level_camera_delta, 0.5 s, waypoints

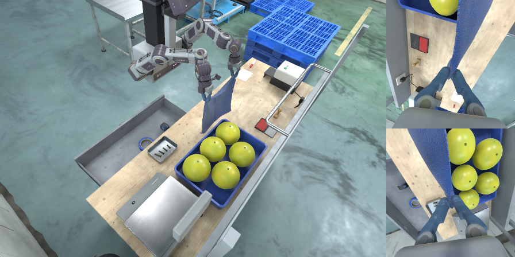R 134 820 849, 19 97 -15, 76 -24 -61, 4. L 313 821 1071, 19 97 -15, -75 24 62, 3. Base. Camera 2069, 6 79 62, 100 -7 0

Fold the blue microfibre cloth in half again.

R500500500500500500503 L500500500500500500497 B500500500
